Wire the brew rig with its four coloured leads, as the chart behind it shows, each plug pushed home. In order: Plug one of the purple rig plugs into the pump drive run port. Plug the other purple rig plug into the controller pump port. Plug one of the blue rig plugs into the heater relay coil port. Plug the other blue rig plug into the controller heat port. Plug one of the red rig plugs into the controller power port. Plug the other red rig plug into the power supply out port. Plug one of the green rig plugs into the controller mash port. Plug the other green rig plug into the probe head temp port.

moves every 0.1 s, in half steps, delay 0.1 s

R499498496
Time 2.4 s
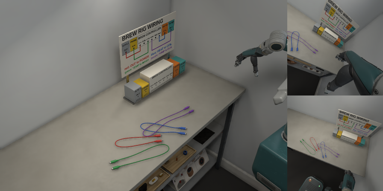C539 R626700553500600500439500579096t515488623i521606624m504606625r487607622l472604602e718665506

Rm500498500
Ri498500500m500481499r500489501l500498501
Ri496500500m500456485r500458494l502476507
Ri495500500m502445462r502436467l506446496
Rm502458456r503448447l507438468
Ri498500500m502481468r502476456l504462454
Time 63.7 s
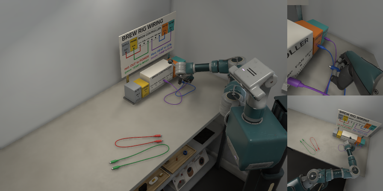C539 R560782640483597518574500568001t518535606i519556608m507545563r490543556l478541551e624715582

hold
R499498498502500499500t501506497
R499498498
hold
hold
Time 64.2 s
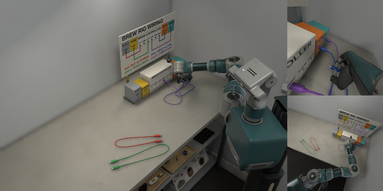C539 R559782642483597519574500567002t518534606i518557608m507545563r490543556l478541551e623715582

R490498509500498500500
R479496521499496498500
R471496528499496498500e463508509
R469496528499496498500
R471496528
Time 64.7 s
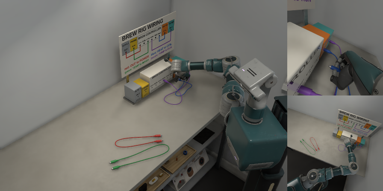C539 R555782646484597518573500569002t518534606i518557608m507545563r490543556l478541551e618715583

R474496525
R479498519
R483498514
R488500508
R491500505
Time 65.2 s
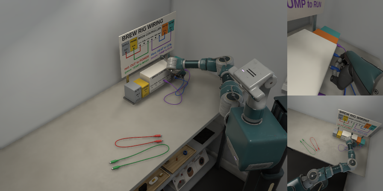C539 R549782652484597518572500569002t518534606i518557608m507545563r490543556l478541551e610716585

R493498504
R493498504
R495498504
R495498504
R494498502t501507497i502493496
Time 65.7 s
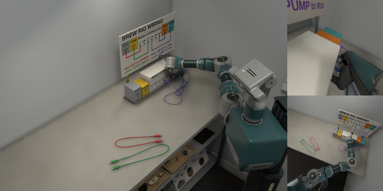C539 R548782654484597518572500569002t518534606i518557608m507545563r490543556l478541551e607716585

R496500499t502509496i502492495
Rt502510495i502490494
Rt502511495i502489494
Rt502512494i502488493
R496498499t503518490i502482488
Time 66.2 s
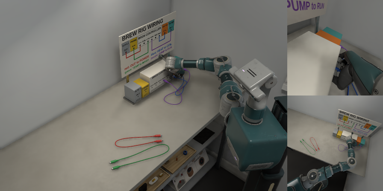C539 R548782654484597518572500569001t518535606i523557608m507545563r490543556l478541551e607716585

R489498499t503521487i500479484
R490498501t504522486
R489498504i505479485
R487498504
R487500504
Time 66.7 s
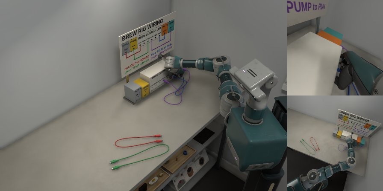C539 R547782655484597518573500569000t516536606i519556608m507545563r490543556l478541551e606716585

R485500507
R487500506
R487498506
hold
hold
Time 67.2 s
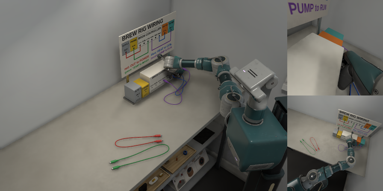C539 R546782655484597518573499569000t515536606i518557608m507545563r490543556l478541551e604716585

R489500504
R492500502
R499500498
R501498497
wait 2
Rt504517490i504483489
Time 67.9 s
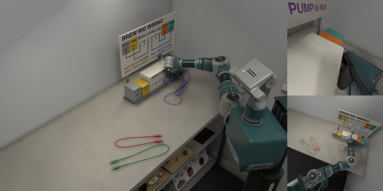C539 R546782655484597518572500569000t516536606i518557608m507545563r490543556l478541551e605716585

R497498499t501506497i501494497
Rt500499500i500500501
Rt500499500i500501500
Rt500498500i500502500
Rt500497501i500502499
Rt500494500i499506499m500499502r500499501l500499501
Rt501493501i499508499m500499505r500499502l501498503
Rt501497500i499505500m500499506r500498506l500498505
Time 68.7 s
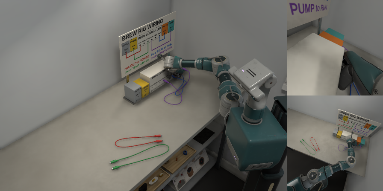C539 R546782656484597518572500569007t515531606i518561608m507545563r490543556l478541551e605716585

Rt502500500m500500506r500499504
Ri500499500m499500506
R505486494m499500505r500498503l501500502
R505474490r500498503
R505460475500506500500m500500502r500499503l501500502
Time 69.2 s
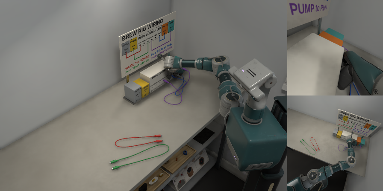C539 R546780655484597518572500569011t517529606i517565608m506544573r490540562l479539557e606716585

R500456460500514500500r500500502l500500502e509504501
R492460433500528500500e493506498
R481472412500540500500r500501501e475506501
R471484394500550500500r500501501l500500501e457502503
R468496391500552500500e446502502
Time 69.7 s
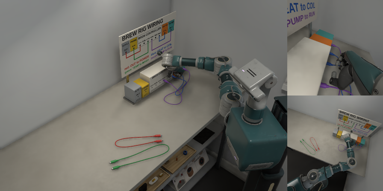C539 R545772643486597521583500556011t517529606i517565608m506544574r490539565l479539559e606716585

R475500413500542500500e450502501
R483502438498530501500
R488502455498524501500
R489500457497522499500
R489500459499522498500e471492501
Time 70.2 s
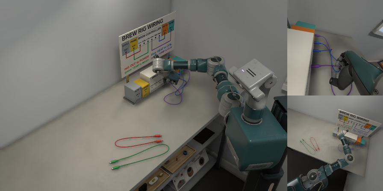C539 R539772623494597524597500524011t517529606i517565608m506544574r490540566l478539560e596717585

R488500462500520500500
R492500467500516500500
R493500471500514500500
R494498473500512500500
R492500473498512501500
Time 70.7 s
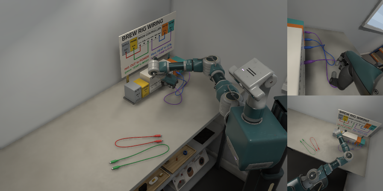C539 R537772616498597525600500510011t517529606i517565608m506544574r490540566l478539560e591715585

R494500473498514501500
R494500473500514500500
R494498473500514500500
R493498471500514500500
R492498469500516500500
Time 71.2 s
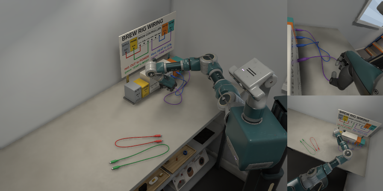C539 R534772608501597525600500497011t517529606i517565608m506544574r490540566l478539560e586711584

R491498465500518500500
R490498461500520500500e475480493
R491500457500520500500e475482493
R491500457500520500500e477482493
R488498449498526501500e469468489
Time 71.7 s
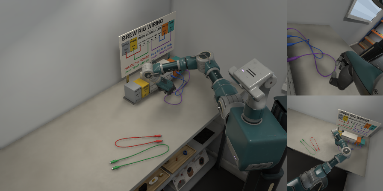C539 R532772600505597525598500483011t517529606i517565608m506544574r490540566l478539560e582707583

R479498427500538500500e451442478
R470498403500550500500e435426466
R467498389500556500500e439444467
R467500389499558503500e452472475
R468502391499556503500e467490483
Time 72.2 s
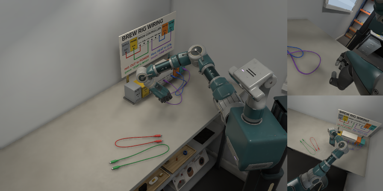C539 R526772581513596523587500450011t517529606i517565608m506544574r490540566l478539560e569694577

R469502392498556501500
R468502391498558501500
R469500388498558501500
R472504391499556503500
R476510396501554502500
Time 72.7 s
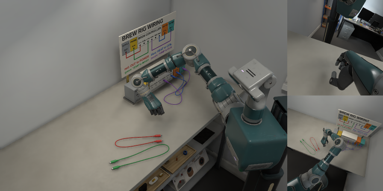C539 R517773550523596513548500412011t517529606i517565608m506544574r490540566l478539560e561691572

R477518407499550503500
R478522421498542501500
R483524438498532501500
R487524452501522502500
R491522463501512502500
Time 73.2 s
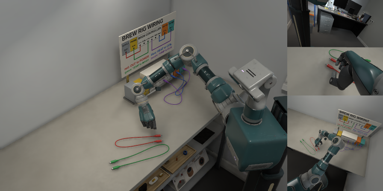C539 R511778529527596504514500401011t517529606i517565608m506544574r490540566l478539560e557690570

R496518474499506503500
R500510487
hold
R502498499
hold
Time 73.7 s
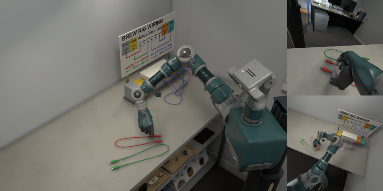C539 R510782525526597502510500401011t517529606i517565608m506544574r490540566l478539560e555691569

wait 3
R504496499
hold
R504498499
hold
hold
R511508501
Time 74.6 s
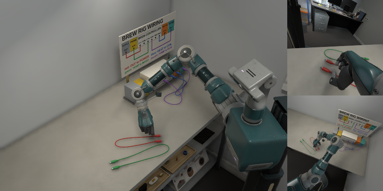C539 R510781525526597502510500401011t517529606i517565608m506544574r490540566l478539560e556691569

R521518502
R530530501502502499500e513520515
R531534499e513522515
R525538499500502500500e505520509
R516536499
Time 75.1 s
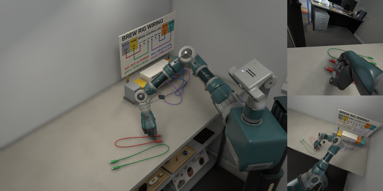C539 R515788526526597503509500400011t517529606i517565608m506544574r490540566l478539560e558695572

R506528500
R502518499
R502516499
Ri499503502
hold
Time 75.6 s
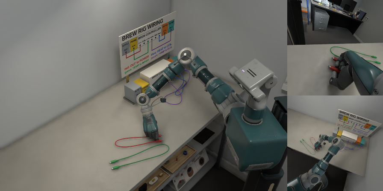C539 R516792526526597501509498400009t517529606i518561606m506544574r490540566l478539560e557696572

Ri499505503
hold
hold
hold
hold
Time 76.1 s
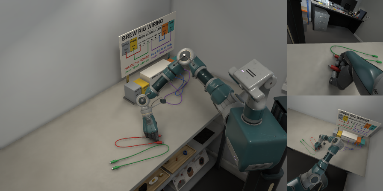C539 R516793526526597502509500400011t518529606i518565608m506544574r490540566l478539560e556696571

Rt500502500i500498500
Rt499505500i500495500
hold
Ri501495500
Ri500495500
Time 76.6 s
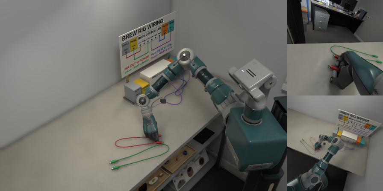C539 R516793526526597502509500400005t517532606i518561608m506544574r490540566l478539560e556696571

hold
Rt500499500i500499499
Rt501505498i501494497m500500498r500500498l501500498
Rt502510495i502490494m500500497r500500497
Rt501512494i502489493m500500497l501500497
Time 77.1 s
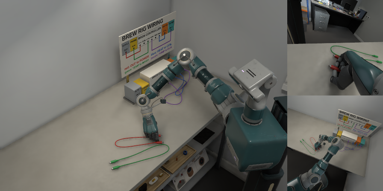C539 R516793526526597502509500400002t517534605i518558607m506544574r490540565l479539559e556696571

Rt501512494i502488494m500500497r500500497
R503492497t501508497i502491497m500500497r500500497l501500497
R503486497t501504499i501495499m500500497
R503476497m500500497r500500497l500500498
R503470497m500500497l500500498
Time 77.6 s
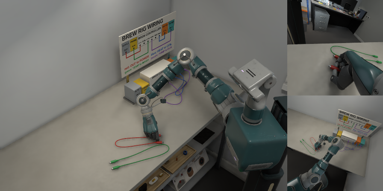C539 R516792526526597502509500400000t518535606i519557608m506544569r491540561l480539555e557696572

R501464497m500500497r499501497l500500498
R502462499
R502464499m500500497l500501498
R503470497
R501482497m500501498r500501499
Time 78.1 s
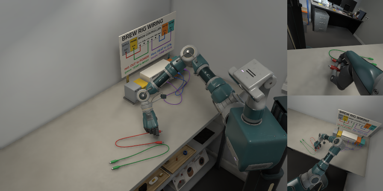C539 R516783526526597502509500400001t518535606i519557608m506544564r490541557l479540552e561692573

hold
Rr500501499l500501499
hold
hold
R507498515500492500500r500502499l500501500
R510496532501482502500
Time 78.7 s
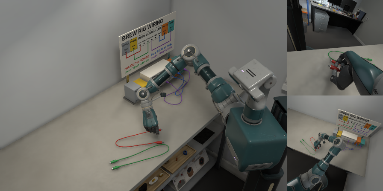C539 R516782526526597502509500400002t518535606i519557608m506545562r490542556l478541551e561692573

R515496550501466502500
R518494559500454500500
R520496565500446500500t500506497i501494496
R520494565500442500500t500507497i501492496e493504498
R520494565501440502500t501509496i502491495
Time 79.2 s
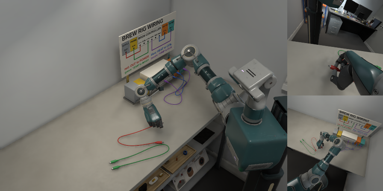C539 R520781540523597510543500410001t518535606i519557608m506545562r490543555l478542551e561692573

R520494563501442502500t501510495i502490494
R518494564500442500500t502511494i502489493
R520492565502442499500t502512493i502488492
R523494566502440499500t502512494i502488493
R525494566500440500500
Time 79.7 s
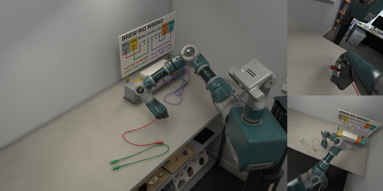C539 R523780556515597519578500438001t518535605i519557607m506545562r490543555l478542551e561692573

R523494566500442500500
R518494566500442500500
R518494566500442500500
R518494566500440500500
R518496564500440500500
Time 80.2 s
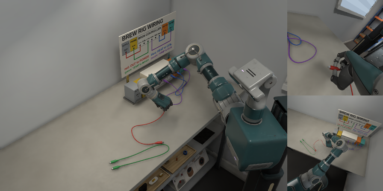C539 R528779573504597522599500484000t517535606i523556607m506545562r490543555l478542551e568692576

R516500564500442500500
R512502565500442500500
R511504568502442499500
R506506567502440499500t503513493
R504510566500442500500
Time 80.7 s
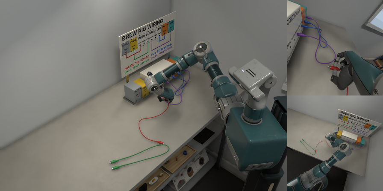C539 R530779592492598520592500539000t517535606i523556607m506545562r490543555l478542551e579688578

R498510561500448500500
R496510556500458500500
R490506543501474502500
R489504531501488502500
R492502515t504511494i498490494
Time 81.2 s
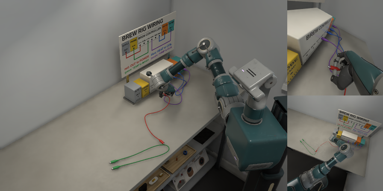C539 R529782605486598515574500568000t517535606i523556607m506545562r490543555l478542551e582684578

R499500504t503507496i497494496
Rt503505497i497495497
Ri500496498
hold
Rt500505498
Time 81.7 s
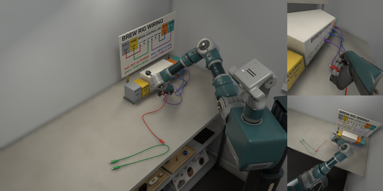C539 R528782607485598515573500569001t520535606i518557607m506545562r490543555l478542551e582685578

R502498499
R492498507499496498500
R481498519496490495500
R470498526494488494500
R467498529492488494500
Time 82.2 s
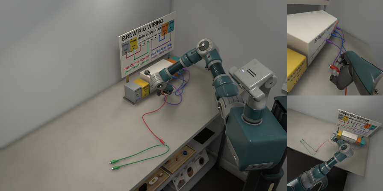C539 R526782609486598514571500571002t520534606i518557608m506545562r490543555l478542551e581687578

R470498526495492497500
R476498524
R481498521
R484498517
R488498514
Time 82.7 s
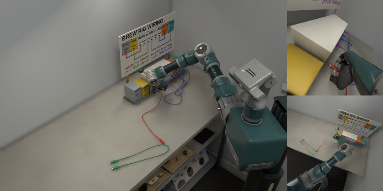C539 R518782616488599509567501575002t520534606i518557608m506545562r490543555l478542551e579694580

R492498509
R494498506
R495496506
R495496506
R497498503t499507497i501494497
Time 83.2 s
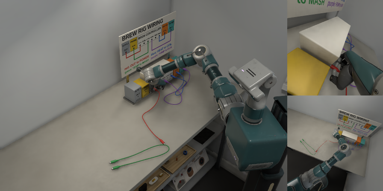C539 R515782619488599509567501575002t519534606i518557608m506545562r490543555l478542551e577697581

R497498503t500508497i501492497
Rt501509496i502491496
Rt501510495i502490494
Rt502511494i503488493
Rt502513494i503487492
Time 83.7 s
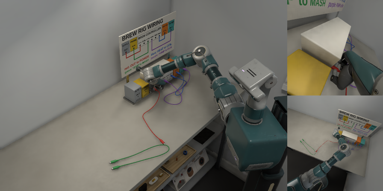C539 R515782619488599510567501575001t518535605i519557608m506545562r490543555l478542551e577698581

R500498500500498500500t503517491i503483489r500500501
R494496502t503520488i502479485
R494498502t503521487
R491498505
R489498505r499500499
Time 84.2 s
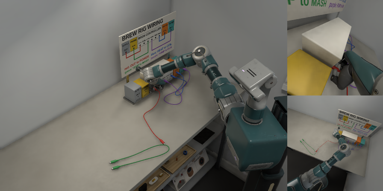C539 R515782620489599509566500575000t518536605i519557608m506545562r490543556l478542551e577698581

R487498506
R485498507
R487498506
R485498507
hold
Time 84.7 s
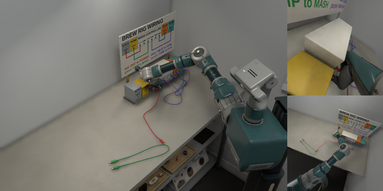C539 R514782621489599509567500575000t516537605i518557608m506545562r489543556l478542551e575699580

R487498506
hold
R490498503
R498498501e508508504
R501498497e514510506
R501498497
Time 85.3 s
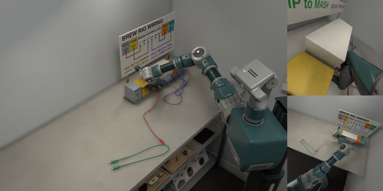C539 R513782621488599510567501575000t515537605i519557608m506545562r489543556l478542551e575699580

hold
hold
Rt503518490i504481488
Rt501508496i501491496
Rt500499500i500499500
Ri500501500
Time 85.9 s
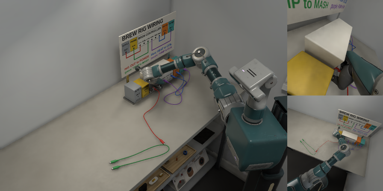C539 R514782621488599510566501575000t516536605i518557608m506545562r489543556l478542551e576700581

Rt501498500i500501499
Rt501497501i500501499
Rt500495500i500504499m500500501r500500501
Rt500493500i499507499m500499505r500499502l500499501
Rt501496500m500498507r500498506l501498505
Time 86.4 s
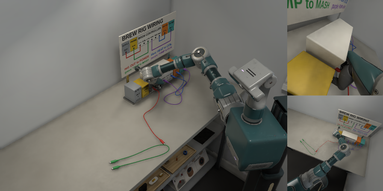C539 R513782621488599509566501575009t516530605i518563607m506544564r489543557l478542551e576700581

Rt501499501i499503500m500498508r500499504l501497505
Ri500500501m500500506r500498506l501498505
R506488494m500501504r500499505l500499504
R510474491500502500500i500499500m500501503r501498503l500501503
R510460478500510500500r500500502l501500502
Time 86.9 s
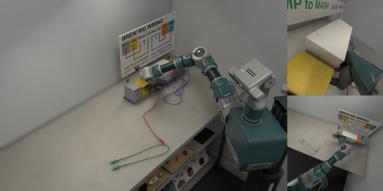C539 R514780620488599509566501575011t517529606i517566608m506544573r490540565l478539558e577699581

R511454463501522502500r500500501l501500501
R509462449501536502500
R507472443501550502500r500500501
R507486441502558499500
R504492440502560499500
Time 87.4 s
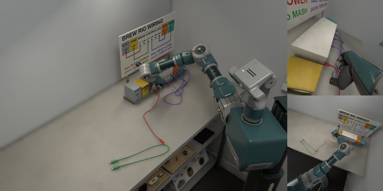C539 R515772610490599513585501553010t517529606i517566608m506544574r490540566l479539559e576695579

R504496440500558500500
R504498440500558500500
R505500442500560500500
R504500440502560499500
R502500441502560499500
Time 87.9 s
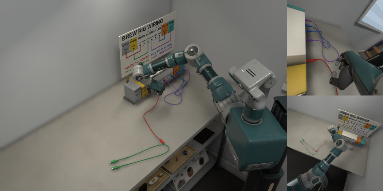C539 R516772596499598518600500505010t517529606i517566608m506544574r490540566l479539559e565693575

R502498439502558499500e472492484
R502500441501558502500e479492488
R503500442501558502500
R503500442500560500500
R503500442500560500500
